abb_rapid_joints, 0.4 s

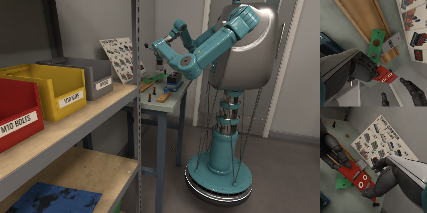R joints 46 34 -38 130 30 -107 52, 454 -176 1018, 0 0 -100, 100 -1 0, 69, tips 15 5 124, 24 89 126, 6 89 125. L joints 50 16 -53 94 72 -69 144, 456 -92 980, -1 -99 -11, 0 -11 99, 0, tips 16 -40 124, 22 -53 125, 5 -53 124. Torso joints 341. Base. Camera 289 1226 1210, 11 -92 -37, -99 -13 3
T_ROB_R: MoveAbsJ [46.0,34.4,-38.1,129.9,29.7,-107.4,52.3], vmax, fine, tool0;
T_ROB_R: g_MoveTo 69.4;
T_ROB_R: Set_thumb [15.2,4.8,124.0];
T_ROB_R: Set_index [23.6,89.2,125.7];
T_ROB_R: Set_middle [6.4,89.1,125.1];
T_ROB_L: MoveAbsJ [49.7,16.5,-53.3,94.4,72.1,-68.7,144.0], vmax, fine, tool0;
T_ROB_L: g_MoveTo 0.0;
T_ROB_L: Set_thumb [15.7,-39.8,123.6];
T_ROB_L: Set_index [22.2,-53.1,125.2];
T_ROB_L: Set_middle [4.8,-52.6,124.1];
Set_torso [341.5];
Set_base [0.0,0.0,0.0];

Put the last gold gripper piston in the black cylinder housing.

T_ROB_R: MoveAbsJ [46.0,36.6,-35.5,129.2,32.2,-106.2,50.4], vmax, fine, tool0;
T_ROB_R: g_MoveTo 70.2;
T_ROB_R: Set_thumb [15.1,4.6,123.9];
T_ROB_R: Set_index [23.5,89.1,125.8];
T_ROB_R: Set_middle [6.3,89.3,125.1];
T_ROB_L: MoveAbsJ [49.2,21.5,-50.7,97.7,75.2,-70.7,142.5], vmax, fine, tool0;
T_ROB_L: Set_thumb [18.1,-62.4,113.5];
T_ROB_L: Set_index [20.1,-39.7,119.1];
T_ROB_L: Set_middle [5.8,-44.0,119.7];
